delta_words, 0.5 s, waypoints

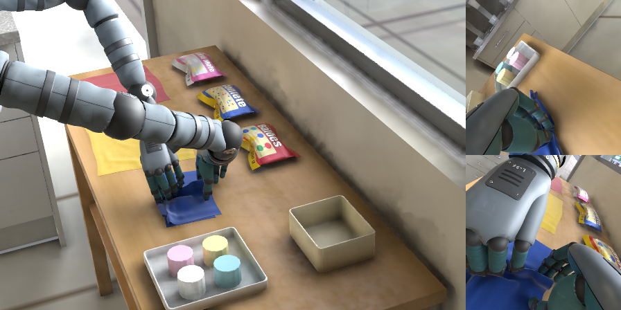R -119 924 1379, -15 99 3, -17 -5 98, 38, tips 16 22 124, 21 75 126, 4 75 125, -13 75 122, -27 77 110. L -214 924 1359, 13 99 -1, -18 3 98, 0, tips 13 -42 125, 21 -54 124, 2 -49 126, -13 -47 122, -28 -49 109. Camera 940, -3 52 85, 100 6 0

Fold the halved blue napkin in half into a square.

R left 1 down 5 near 1 tipaway 0 open 26t498482500i500507500m500507500r500507500l500507499 L left 2 down 6 tipaway 0t506466483i499513494m503511494r500499500l500500500
